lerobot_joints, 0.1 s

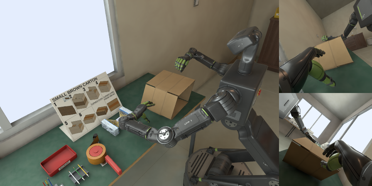R joints 40 40 -14 77 126 -89 -69, 482 -203 178, 1 73 -68, 0 68 73, 21, tips 15 28 125, 21 64 125, 4 65 125, -12 66 122, -28 68 109. L joints 47 45 -46 56 143 -92 -82, 468 231 64, -23 -71 -67, -16 71 -69, 96, tips 15 13 123, 21 -106 124, 4 -106 125, -12 -107 122, -28 -104 102. Torso joints 323. Base. Camera -116 1032 942, 52 -62 -58, -79 -61 -6
{"right_j1.pos": 40.1, "right_j2.pos": 39.6, "right_j3.pos": -14.4, "right_j4.pos": 77.2, "right_j5.pos": 126.0, "right_j6.pos": -89.0, "right_j7.pos": -69.0, "right_grip.pos": 22, "right_thumb_x.pos": 15.1, "right_thumb_y.pos": 28.4, "right_thumb_z.pos": 124.7, "right_index_x.pos": 20.9, "right_index_y.pos": 64.2, "right_index_z.pos": 125.4, "right_middle_x.pos": 3.9, "right_middle_y.pos": 64.6, "right_middle_z.pos": 125.1, "right_ring_x.pos": -12.4, "right_ring_y.pos": 65.6, "right_ring_z.pos": 121.8, "right_little_x.pos": -27.8, "right_little_y.pos": 67.7, "right_little_z.pos": 109.4, "left_j1.pos": 46.7, "left_j2.pos": 44.9, "left_j3.pos": -45.9, "left_j4.pos": 56.2, "left_j5.pos": 142.9, "left_j6.pos": -92.4, "left_j7.pos": -82.3, "left_grip.pos": 100, "left_thumb_x.pos": 15.0, "left_thumb_y.pos": 12.5, "left_thumb_z.pos": 122.9, "left_index_x.pos": 21.0, "left_index_y.pos": -105.9, "left_index_z.pos": 124.1, "left_middle_x.pos": 4.1, "left_middle_y.pos": -106.2, "left_middle_z.pos": 125.4, "left_ring_x.pos": -11.9, "left_ring_y.pos": -107.3, "left_ring_z.pos": 121.6, "left_little_x.pos": -28.0, "left_little_y.pos": -104.4, "left_little_z.pos": 102.1, "t1.pos": 323.1, "forward.pos": 0.0, "left.pos": 0.0, "turn_left.pos": 0.0}

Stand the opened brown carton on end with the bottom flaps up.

{"right_j1.pos": 40.0, "right_j2.pos": 39.4, "right_j3.pos": -14.9, "right_j4.pos": 75.2, "right_j5.pos": 127.1, "right_j6.pos": -90.2, "right_j7.pos": -67.0, "right_grip.pos": 36, "right_thumb_x.pos": 15.1, "right_thumb_y.pos": 17.4, "right_thumb_z.pos": 124.7, "right_index_x.pos": 20.9, "right_index_y.pos": 76.3, "right_index_z.pos": 125.4, "right_middle_x.pos": 3.9, "right_middle_y.pos": 76.6, "right_middle_z.pos": 125.1, "right_ring_x.pos": -12.4, "right_ring_y.pos": 75.6, "right_ring_z.pos": 121.8, "right_little_x.pos": -27.8, "right_little_y.pos": 78.7, "right_little_z.pos": 109.4, "left_j1.pos": 47.0, "left_j2.pos": 44.2, "left_j3.pos": -46.2, "left_j4.pos": 55.4, "left_j5.pos": 143.4, "left_j6.pos": -92.9, "left_j7.pos": -80.2, "left_grip.pos": 91, "left_thumb_x.pos": 15.0, "left_thumb_y.pos": -2.5, "left_thumb_z.pos": 123.9, "left_index_x.pos": 21.0, "left_index_y.pos": -93.9, "left_index_z.pos": 125.1, "left_middle_x.pos": 4.1, "left_middle_y.pos": -94.2, "left_middle_z.pos": 125.4, "left_ring_x.pos": -12.9, "left_ring_y.pos": -95.3, "left_ring_z.pos": 121.6, "left_little_x.pos": -28.0, "left_little_y.pos": -95.4, "left_little_z.pos": 107.1, "t1.pos": 323.1, "forward.pos": 0.0, "left.pos": 0.1, "turn_left.pos": 0.0}
